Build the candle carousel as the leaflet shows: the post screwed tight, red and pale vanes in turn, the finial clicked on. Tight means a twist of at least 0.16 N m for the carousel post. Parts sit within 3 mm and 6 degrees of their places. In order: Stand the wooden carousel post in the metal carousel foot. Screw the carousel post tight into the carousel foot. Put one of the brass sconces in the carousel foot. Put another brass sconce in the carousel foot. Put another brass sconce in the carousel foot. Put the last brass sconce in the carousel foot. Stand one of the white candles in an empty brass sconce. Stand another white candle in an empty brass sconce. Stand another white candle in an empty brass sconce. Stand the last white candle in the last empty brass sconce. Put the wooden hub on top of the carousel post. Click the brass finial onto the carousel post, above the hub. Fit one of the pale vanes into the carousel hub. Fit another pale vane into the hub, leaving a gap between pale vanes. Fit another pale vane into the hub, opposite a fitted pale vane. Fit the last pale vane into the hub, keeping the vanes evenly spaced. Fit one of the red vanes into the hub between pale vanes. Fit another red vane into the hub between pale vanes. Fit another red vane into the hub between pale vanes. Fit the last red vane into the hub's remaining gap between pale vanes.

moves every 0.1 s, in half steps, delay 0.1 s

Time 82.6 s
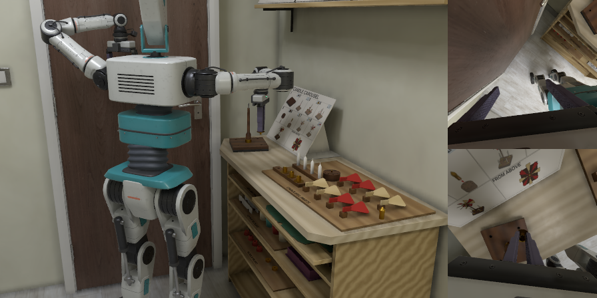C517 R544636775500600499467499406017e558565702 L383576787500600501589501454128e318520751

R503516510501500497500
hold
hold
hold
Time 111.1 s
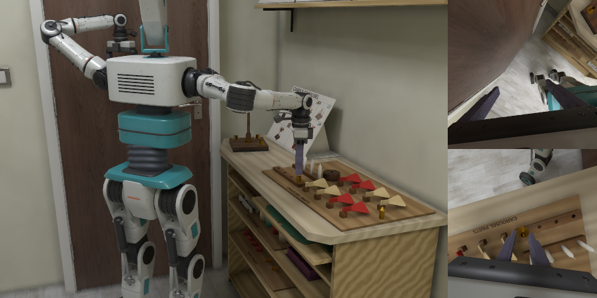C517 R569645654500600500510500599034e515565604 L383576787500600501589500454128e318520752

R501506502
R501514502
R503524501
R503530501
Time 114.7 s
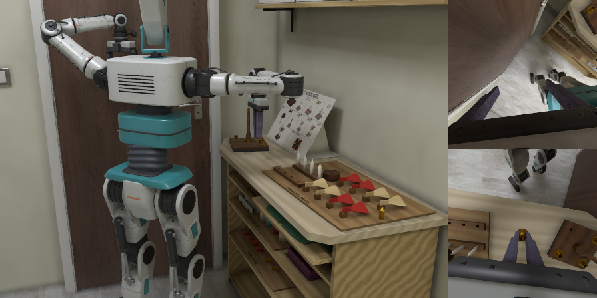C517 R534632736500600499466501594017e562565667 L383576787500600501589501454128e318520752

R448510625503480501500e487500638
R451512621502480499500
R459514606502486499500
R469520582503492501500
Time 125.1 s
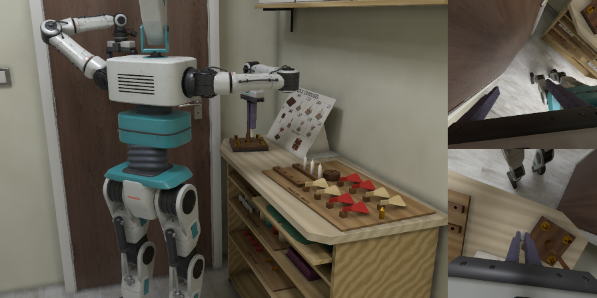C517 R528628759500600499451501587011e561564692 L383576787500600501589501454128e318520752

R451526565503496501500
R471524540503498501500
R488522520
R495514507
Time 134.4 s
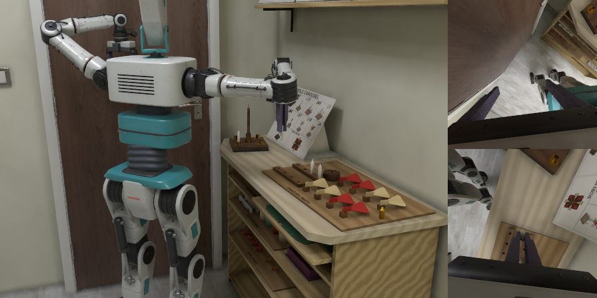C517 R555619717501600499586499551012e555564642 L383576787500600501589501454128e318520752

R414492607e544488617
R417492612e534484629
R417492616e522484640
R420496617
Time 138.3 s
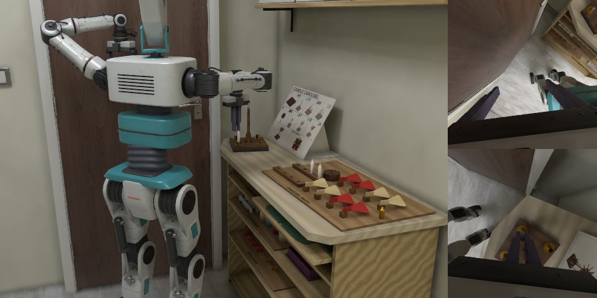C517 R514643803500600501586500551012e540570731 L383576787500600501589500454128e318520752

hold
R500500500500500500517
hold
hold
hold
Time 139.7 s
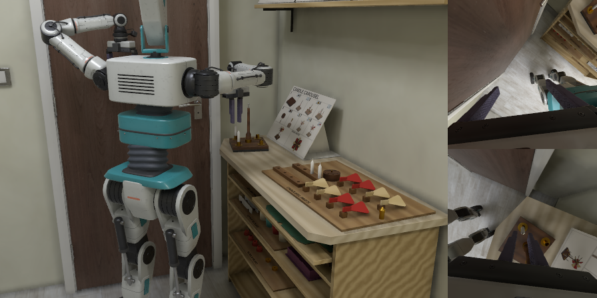C517 R514630802500600501586499551029e541564730 L383576787500600501589500454128e318520752

R503436417498512501500
R513454391498518501500
R524472374498522501500
R532488368498524501497
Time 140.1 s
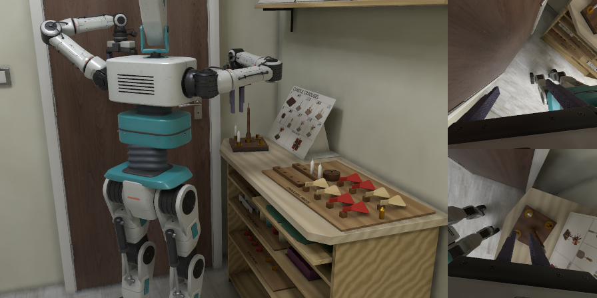C517 R516615785500600502590499544034e551558717 L383576787500600500589500454128e318520752

R536500368496524502500e546500378
R540508370496524502500
R543512376496524502500
R546514378496524502500
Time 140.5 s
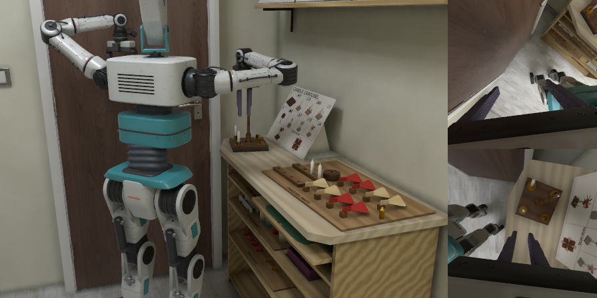C517 R524614756500600502596499527031e561558690 L383576787500600501589500454128e317520752

R552516380496524502500
R557516381498522501500
R563516385498522501500
R570514388497524499500
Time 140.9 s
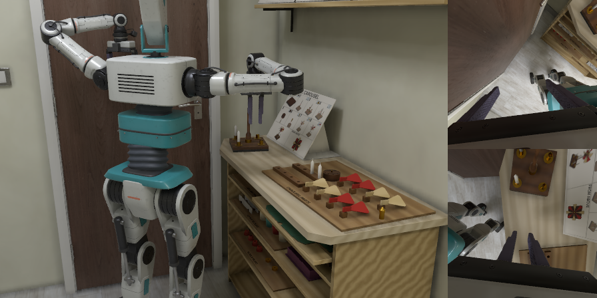C517 R536617730500600502600500510031e561562658 L383576787500600500589500454128e317520752

R575516390496524500500
R581518392496524502500e434516392 Le500502500
R588518392498524501500e432516409 Le502496495
R592520399499524498500e439510433
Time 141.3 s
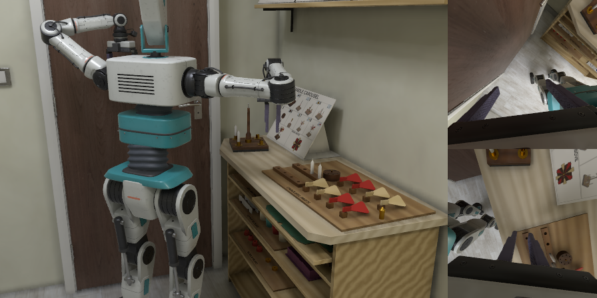C517 R555621703499600501599501489031e544566626 L383576787500600501589500454128e318520752

R595524406497522499500e455502454
R596530417497522499500e473498474
R592538426496520497500e484500486
R579544440498514496500
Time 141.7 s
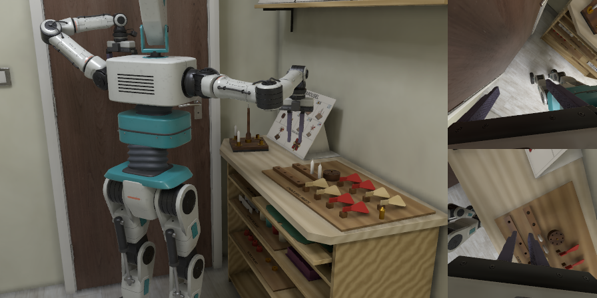C517 R576627684498600501596502472031e537566618 L383576787500600501589500454128e318520751

R561546457499508498500
R537538471499504498500
R518528486
R506514494
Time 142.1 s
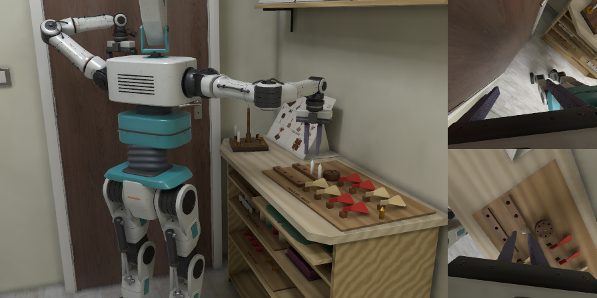C517 R587635675499600500594501467031e537566618 L383576787500600501589500454128e318520751

hold
hold
R501512502499500498500
R502526504
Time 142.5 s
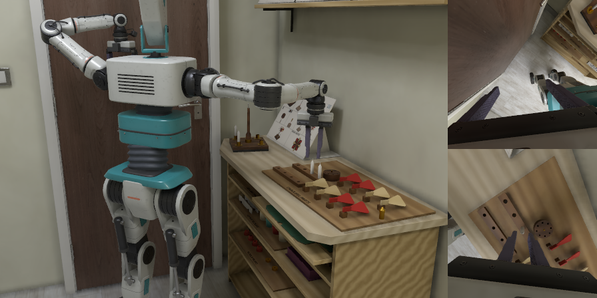C517 R587637674500600500594500467031e537566618 L383576787500600501589500454128e318520751

R500536504
R500540504e503506505
R499536503
R498528501
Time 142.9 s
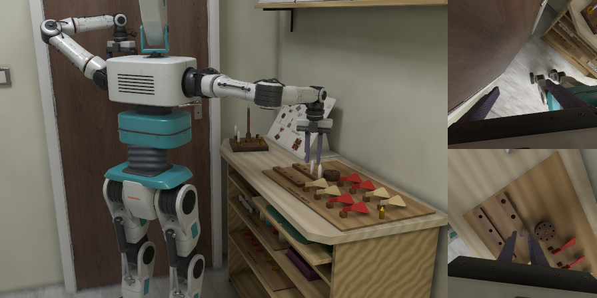C517 R587645675500600500594500467031e538566619 L383576787500600501589500454128e318520751

R497518499
R500508500
hold
hold
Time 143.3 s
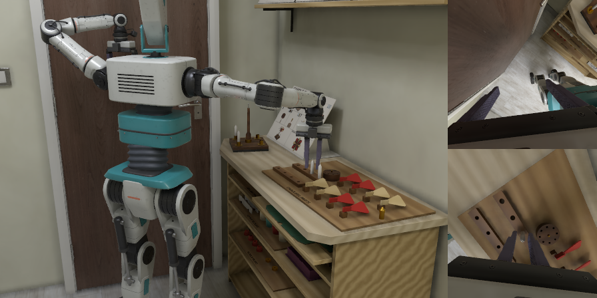C517 R587648675500600500594500467031e538566619 L383576787500600501589500454128e318520751

R500500500500500500469
hold
hold
hold
hold
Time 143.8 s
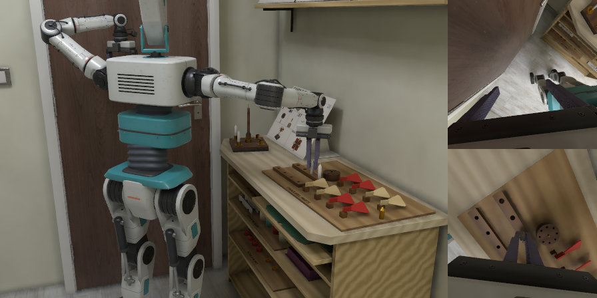C517 R587648675500600500594500467012e538566619 L383576787500600501589500454128e318520751

hold
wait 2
R500486500
R498470501
R497460504
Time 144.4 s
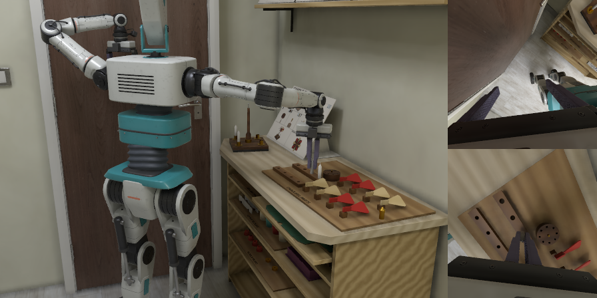C517 R587647675500600500594500467012e538566619 L383576787500600501589500454128e318520751

R495456512
R488458541
R476464574e533502532
R468472601e546506548
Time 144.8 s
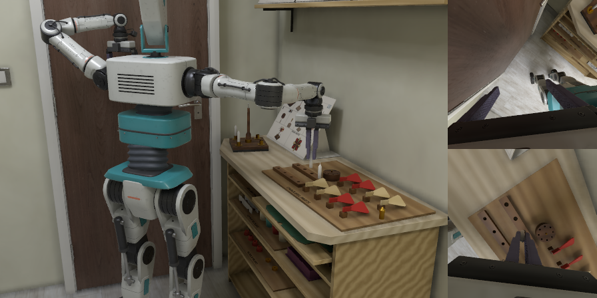C517 R586638679500600500594500467012e539565619 L383576787500600501589500454128e318520751

R464476616
R460482621500500500500
R456486623
R456488627
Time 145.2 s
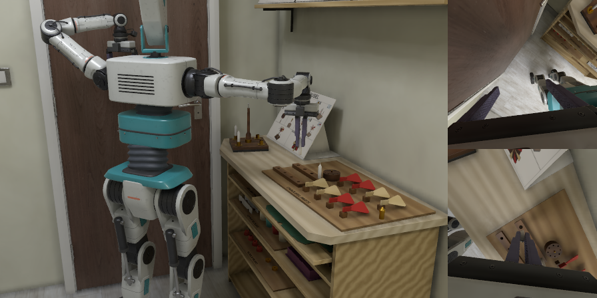C517 R578632703500600499594499467012e550565633 L383576787500600501589500454128e318520751

R456490627
R457494624
R460496625
R461496627e520490623
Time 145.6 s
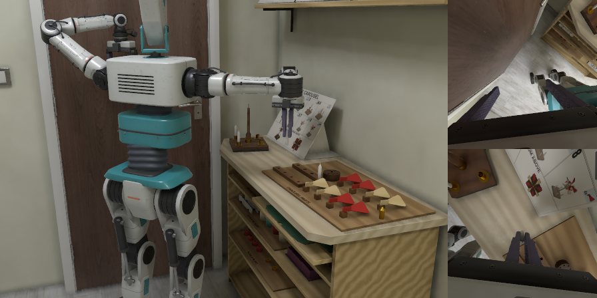C517 R568630731500600499594499467012e560564656 L383576787500600501589501454128e318520751

R462498629e509488624
R460498630e498492625
R458502626e487496625
R460502625
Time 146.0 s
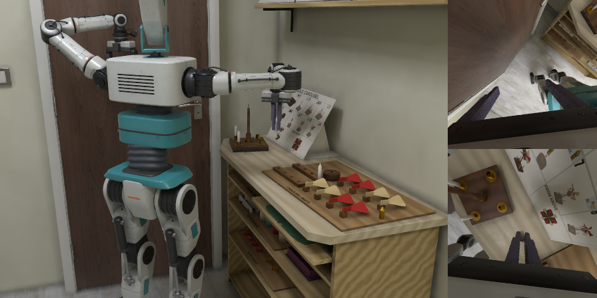C517 R557630763500600498594500467012e561562692 L383576787500600501589501454128e318520751

R460502625
R459508624
R460514616
R464520598
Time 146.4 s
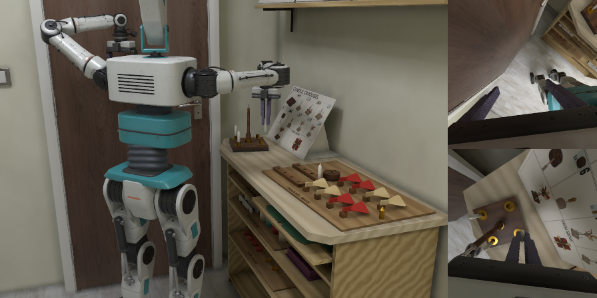C517 R548631790500600498594500467012e550563718 L383576787500600501589501454128e318520751

R471524579
R483526550
R495522525
R502512508
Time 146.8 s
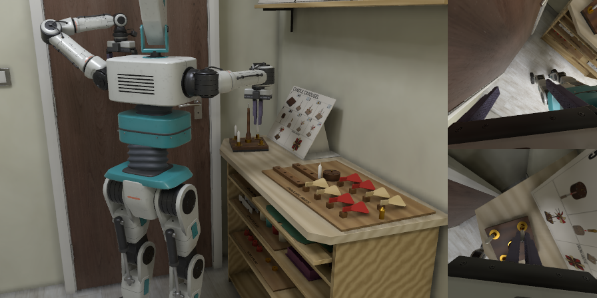C517 R542636805500600499594499467012e541566730 L383576787500600501589500454128e318520751

hold
hold
hold
R503502501
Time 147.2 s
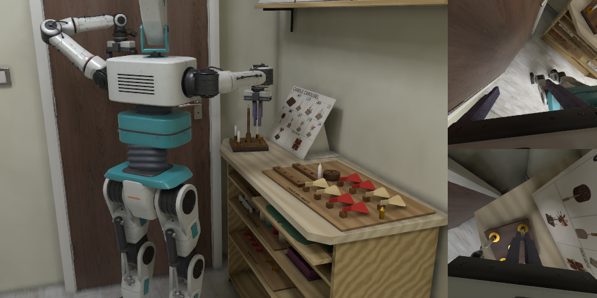C517 R542637805500600500594500467012e541566730 L383576787500600501589500454128e318520751

R503506501
R503506501
R503506501
R501506502
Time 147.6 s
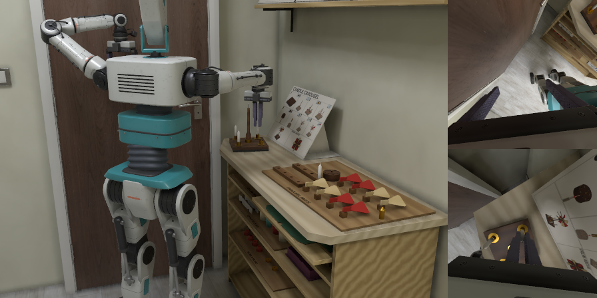C517 R542638806500600500594500467012e541566730 L383576787500600501589500454128e318520751

R500504500
hold
hold
hold
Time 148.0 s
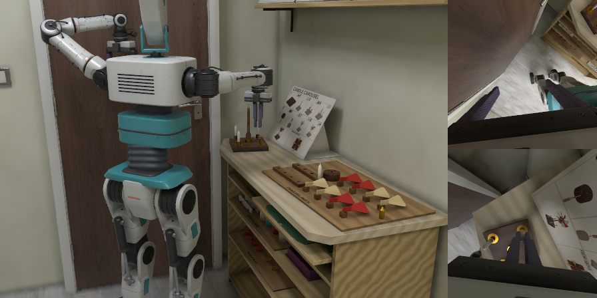C517 R543639806500600500594500467012e541567730 L383576787500600501589500454128e318520751

R500500500502500499500
R499500498
hold
R499502498501500502500
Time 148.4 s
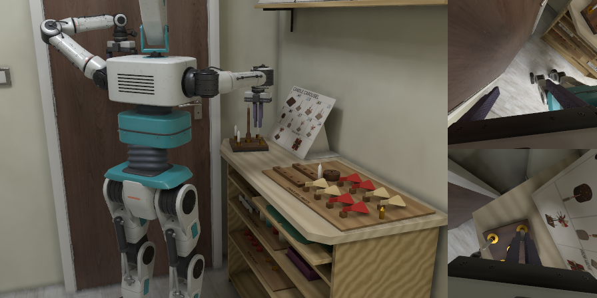C517 R543639805501600500594499467012e542567729 L383576787500600501589500454128e318520751

R498508501
R497514499
R499518498
R500518500
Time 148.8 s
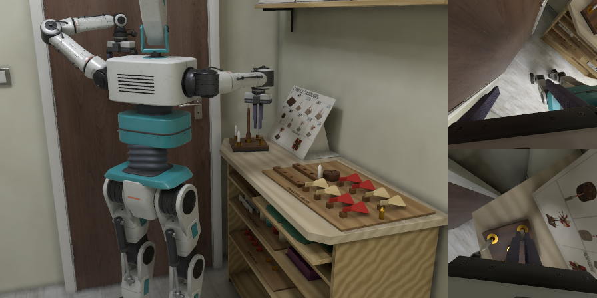C517 R542641805500600501594500467012e542568729 L383576787500600501589500454128e318520751

R500516500
R498512501
hold
R500502500
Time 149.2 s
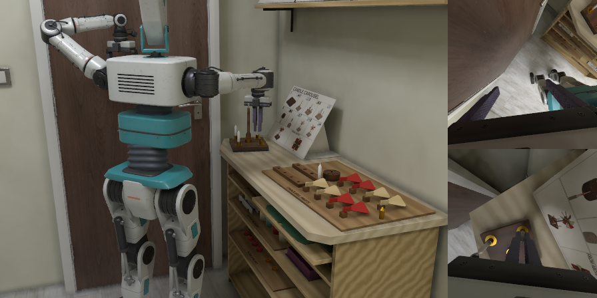C517 R542644805500600501594500467012e542569729 L383576787500600501589500454128e318520751

hold
hold
R500502500500500500517
hold
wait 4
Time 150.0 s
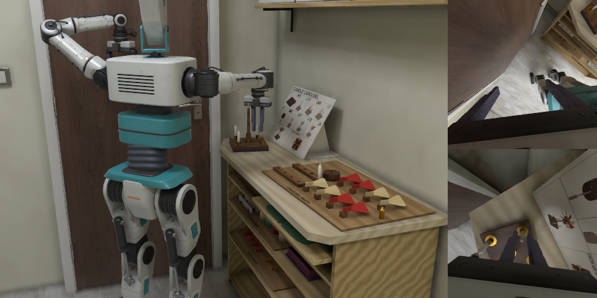C517 R542644805500600501594500467029e542569729 L383576787500600501589500454128e318520751

hold
hold
R500484500
R500466500
R500452500
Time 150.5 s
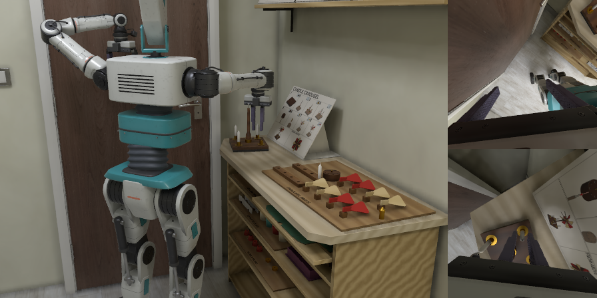C517 R542642805500600501594500467029e542569729 L383576787500600501589500454128e318520751

R500448500
R501450497
R503456489500502500505
R513464461500504500500
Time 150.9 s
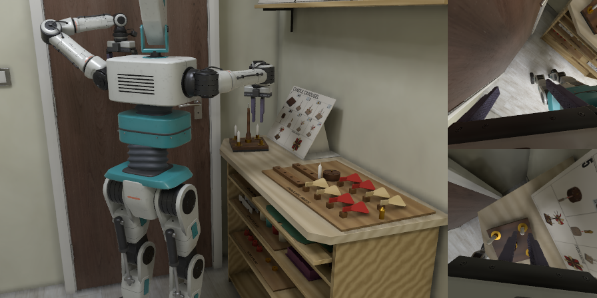C517 R542630804500600501594500467029e543563727 L383576787500600501589500454128e318520751

R524472431500508500500
R533480401498520501500
R539486382498530501497
R540490375498538501500
